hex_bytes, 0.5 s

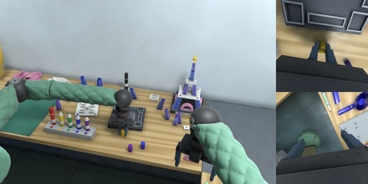R 209 718 623, 0 100 0, 88 0 -48, 110. L -48 943 1048, 0 100 0, 97 0 -23, 20. Base. Camera 1767, 2 55 83, 100 -3 0

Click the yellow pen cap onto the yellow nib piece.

8038038038008008000007D26FB405800800800FFF800800800
